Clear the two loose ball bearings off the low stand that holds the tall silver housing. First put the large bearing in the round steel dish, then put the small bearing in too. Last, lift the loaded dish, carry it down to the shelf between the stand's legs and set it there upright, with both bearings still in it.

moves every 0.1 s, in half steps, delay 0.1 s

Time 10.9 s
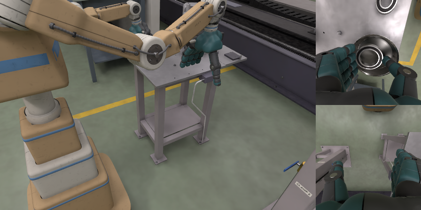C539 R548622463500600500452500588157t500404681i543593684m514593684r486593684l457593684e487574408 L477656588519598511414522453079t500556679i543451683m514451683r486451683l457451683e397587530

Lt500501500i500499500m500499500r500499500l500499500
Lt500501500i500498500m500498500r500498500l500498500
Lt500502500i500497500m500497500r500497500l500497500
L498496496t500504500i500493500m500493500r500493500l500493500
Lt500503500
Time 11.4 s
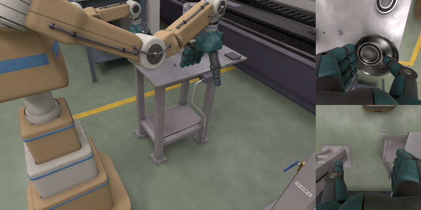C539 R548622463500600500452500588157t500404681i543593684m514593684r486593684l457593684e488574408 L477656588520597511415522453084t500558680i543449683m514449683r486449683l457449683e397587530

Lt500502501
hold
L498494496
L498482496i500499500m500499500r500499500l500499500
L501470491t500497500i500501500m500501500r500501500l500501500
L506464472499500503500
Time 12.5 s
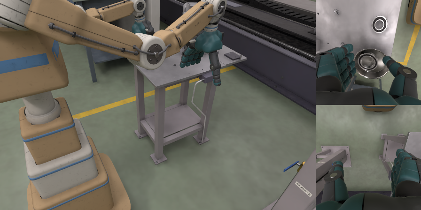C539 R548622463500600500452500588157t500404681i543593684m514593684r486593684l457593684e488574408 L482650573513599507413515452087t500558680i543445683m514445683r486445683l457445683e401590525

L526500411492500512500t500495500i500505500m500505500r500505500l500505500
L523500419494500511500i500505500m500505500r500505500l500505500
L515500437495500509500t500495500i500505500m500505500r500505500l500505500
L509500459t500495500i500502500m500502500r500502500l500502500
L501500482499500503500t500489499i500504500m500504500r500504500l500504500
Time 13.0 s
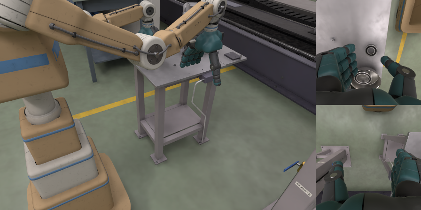C539 R548622463500600500452500588157t500404681i543593684m514593684r486593684l457593684e487574408 L489651552503600502413504452075t500552680i543452683m514452683r486452683l457452683e411592514

Lt500498500i500501500m500501500r500501500l500501500
hold
L499494498
hold
hold
L495512498
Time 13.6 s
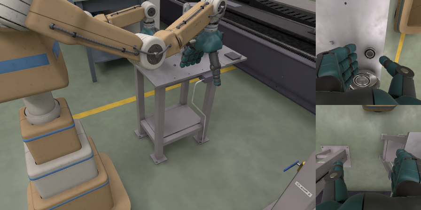C539 R548622463500600500452500588157t500404681i543593684m514593684r486593684l457593684e487574408 L489651550502600501413502452069t500548680i543454683m514454683r486454683l457454683e412592513

L492530497t500501500
L490542496
L492542497
L495536498
L496528500
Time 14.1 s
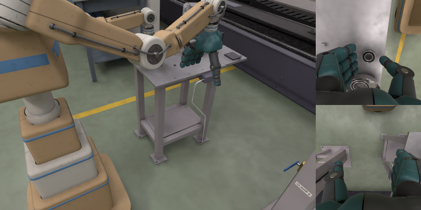C539 R548622463500600500452500588157t500404681i543593684m514593684r486593684l457593684e487574408 L488660550502600501413502451069t500549680i543454683m514454683r486454683l457454683e411593512

L497512499
hold
Lt500494500i500506500m500506500r500506500l500506500
Lt500489500i500511500m500511500r500511500l500511500
Lt500488500i500512500m500512500r500512500l500512500
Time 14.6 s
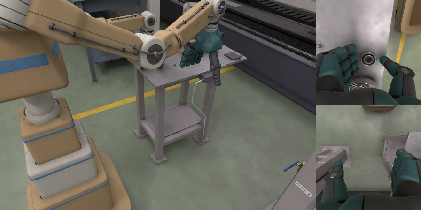C539 R548622463500600500452500588157t500404681i543593684m514593684r486593684l457593684e487574409 L488663550501600501413502452069t500549680i543455683m514455683r486455683l457455683e412592512

Lt500488500i500512500m500512500r500512500l500512500
Lt500488500i500506500m500506500r500506500l500506500
Lt500488500i500505500m500505500r500505500l500505500
Lt500499500i500501500m500501500r500501500l500501500
Lt500492498i500504499m500504499r500504499l500504499
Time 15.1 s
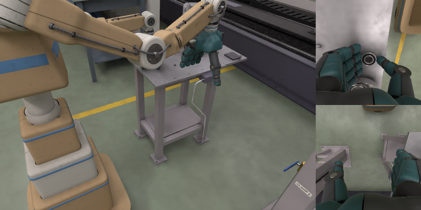C539 R548622463500600500452500588157t500404681i543593684m514593684r486593684l457593684e488574409 L488663550501600501413501452045t500539681i543468684m514468684r486468684l457468684e412592512

Lt500483495i500507498m500508498r500508498l500507498
Lt500477493i500509497m500510497r500509497l500509497
Lt500479494
Lt500478494i500510498m500510498r500510498l500510498
L497498499
hold
L498496496
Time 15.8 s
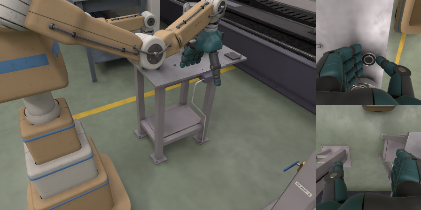C539 R548622463500600500452500588157t500404681i543593684m514593684r486593684l457593684e488574409 L488664550501600501413502452041t500537679i543470683m514470683r486470683l457470683e412593512

L497494497
L497486497
L498474496
L498450501
L495426509
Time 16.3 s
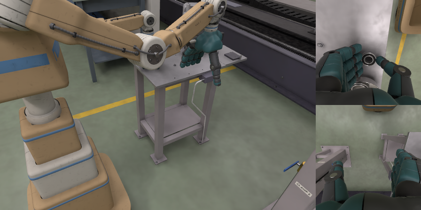C539 R548622463500600500452500588157t500404681i543593684m514593684r486593684l457593684e487574408 L488662550502600501413503451041t500537679i543470684m514470684r486470684l457470684e411594512

L488428533501500497500
L480458567501500497500
L472484589503500497500
L472494594502500495500
L471494592504500494500
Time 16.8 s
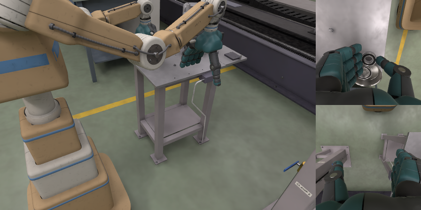C539 R548622463500600500452500588157t500404681i543593684m514593684r486593684l457593684e487574408 L484650563504600503413505452041t500537679i543470684m514470684r486470684l457470684e408589521

L476490588504500494500
L480490571504500494500
L483492548
L490492524
hold
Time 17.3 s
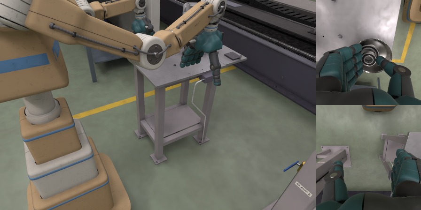C539 R548622463500600500452500588157t500404681i543593684m514593684r486593684l457593684e487574408 L478649585509600504413510452041t500537679i543470684m514470684r486470684l457470684e405581532

L497494497
hold
hold
hold
L500504496
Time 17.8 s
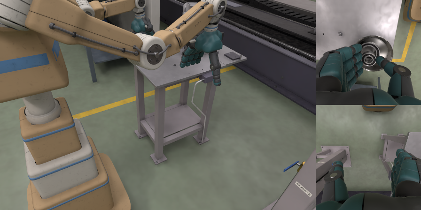C539 R548622463500600500452500588157t500404681i543593684m514593684r486593684l457593684e487574408 L478649586509599505413510452041t500537679i543470684m514470684r486470684l457470684e405580532

L502512495
L501516493
L501512493
L500504494
L500498494t500484496i500507498m500508498r500508498l500507498
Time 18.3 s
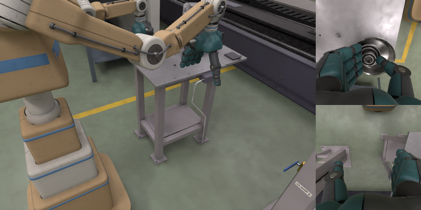C539 R548622463500600500452500588157t500404681i543593684m514593684r486593684l457593684e487574408 L479654586509600505413510452041t500537679i543470684m514470684r486470684l457470684e407580531

Lt500495499i500502499m500503499r500503499l500502499
Lt500501500i500499500m500499500r500499500l500499500
L497494497t500501500i500499500m500499500r500499500l500499500
Lt500501500i500498500m500498500r500498500l500498500
Lt500502500i500497500m500497500r500497500l500497500
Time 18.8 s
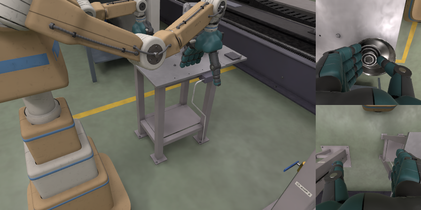C539 R548622463500600500452500588157t500404681i543593684m514593684r486593684l457593684e487574408 L479654586509599505413510452045t500539680i543469684m514469684r486469684l457469684e407580531

Lt500504500i500492500m500492500r500492500l500492500
hold
Lt500502501
hold
Lt500502501i500497500m500497500r500497500l500497500
L493488494499500503500t500502500
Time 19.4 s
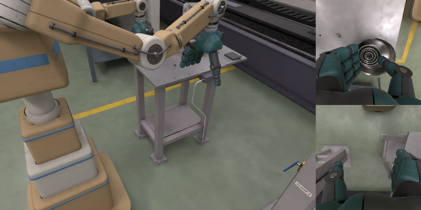C539 R548622463500600500452500588157t500404681i543593684m514593684r486593684l457593684e487574408 L479654586509599505413510452056t500542680i543461684m514461684r486461684l457461684e407580531

L487482495498500505500t500502500
L483482496496500510500t500507500i500493500m500493500r500493500l500493500
L479488496491500515500t500507500
L485492495
hold
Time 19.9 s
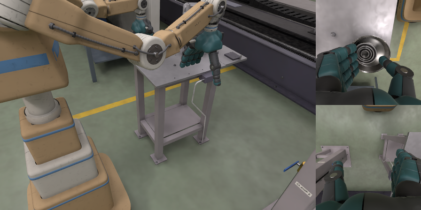C539 R548622463500600500452500588157t500404681i543593684m514593684r486593684l457593684e487574408 L476652586501600500412501452068t500548680i543454684m514454684r486454684l457454684e410576532

L494494496501500502500
L496492495
hold
Lt500501500i500499500m500499500r500499500l500499500
Lt500512501i500488501m500488501r500488501l500488501
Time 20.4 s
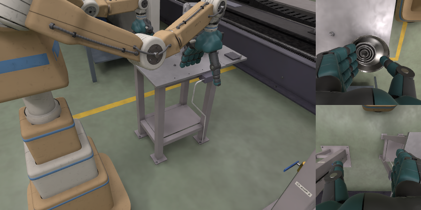C539 R548622463500600500452500588157t500404681i543593684m514593684r486593684l457593684e487574408 L475652586500600500412500452071t500550680i543453684m514453684r486453684l457453684e411575532

Lt500533499i500470499m500470499r500470499l500470499
Lt500557489i500446492m500446492r500446492l500446492
Lt500559483i500446487m500446487r500446487l500446487
Lt500546482i500457485m500457485r500457485l500457485
Li500474487m500474487r500474487l500474487
